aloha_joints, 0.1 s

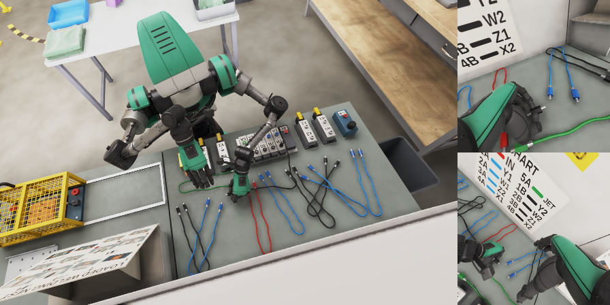R joints 121 25 -60 93 -111 110 -122, 549 -58 290, 0 0 -100, 100 0 0, 96, tips 15 -12 123, 21 106 124, 4 106 125, -13 107 122, -28 104 102. L joints 82 36 -63 102 59 -64 56, 596 1 21, -9 -39 -92, -98 22 0, 3, tips 18 -33 107, 18 -57 109, 7 -45 62, -10 -43 56, -22 -41 51. Torso joints 127. Base. Camera 883 -40 992, -45 11 -89, 41 91 -9
[1.436, 0.633, -1.103, 1.785, 1.029, -1.123, 0.971, 0.03, 0.018, -0.033, 0.107, 0.018, -0.057, 0.109, 0.007, -0.045, 0.062, -0.010, -0.043, 0.056, -0.022, -0.041, 0.051, 2.109, 0.443, -1.041, 1.617, -1.935, 1.916, -2.129, 1.00, 0.015, -0.012, 0.123, 0.021, 0.106, 0.124, 0.004, 0.106, 0.125, -0.013, 0.107, 0.122, -0.028, 0.104, 0.102, 0.127, 0.000, 0.000, 0.000]

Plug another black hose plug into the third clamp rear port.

[1.432, 0.616, -1.104, 1.723, 1.090, -1.082, 0.838, 0.00, 0.018, -0.042, 0.102, 0.020, -0.047, 0.104, 0.007, -0.045, 0.063, -0.010, -0.043, 0.055, -0.021, -0.041, 0.051, 2.109, 0.444, -1.041, 1.617, -1.935, 1.916, -2.129, 1.00, 0.015, -0.012, 0.123, 0.021, 0.106, 0.124, 0.004, 0.106, 0.125, -0.013, 0.107, 0.122, -0.028, 0.104, 0.102, 0.127, 0.000, 0.000, 0.000]
